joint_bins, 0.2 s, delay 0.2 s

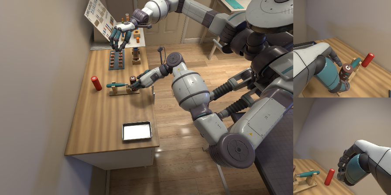R joints 135 75 -93 109 -96 14 -160, 825 -297 1071, 53 46 -72, 69 26 67, 15, tips 21 41 152, 34 75 153, 8 78 154. L joints 119 27 -80 119 29 -93 144, 777 -92 970, 51 -55 -66, -73 -68 0, 36, tips 22 -20 154, 21 -97 155, 8 -55 93. Torso joints 280. Base. Camera 857 422 1556, -15 -55 -82, -96 29 -2

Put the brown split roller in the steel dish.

128 128 128 128 129 128 127 1 128 128 128 128 128 128 128 128 128 128 127 128 127 128 128 128 77 128 128 128 128 128 128 128 128 128 128 128 128 128
